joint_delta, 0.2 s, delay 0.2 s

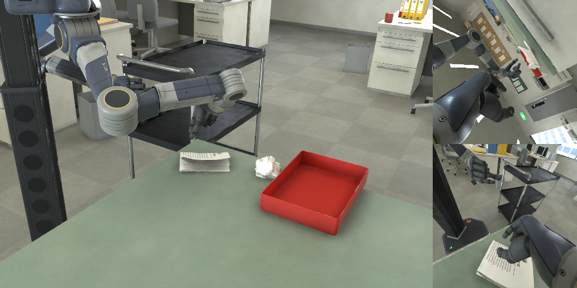R joints 66 65 -80 78 106 -102 -60, 381 -281 94, -40 5 -91, 12 99 0, 14, tips 15 27 125, 15 67 125, 6 44 75, -10 40 66, -21 39 59. L joints -10 -45 -30 121 -63 17 -45, 291 -59 143, 98 -17 1, 17 98 -8, 26, tips 15 -19 124, 15 -75 125, 6 -44 74, -10 -40 66, -21 -39 59. Torso joints 605. Camera 174 -1432 629, 21 87 -44, 97 -22 3

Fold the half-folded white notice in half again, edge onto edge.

R345559526260521490411501t501500500i500501501m500499500l500500500 L502497499500500502497501t500500500i500500500m500500499r500500500l500500499
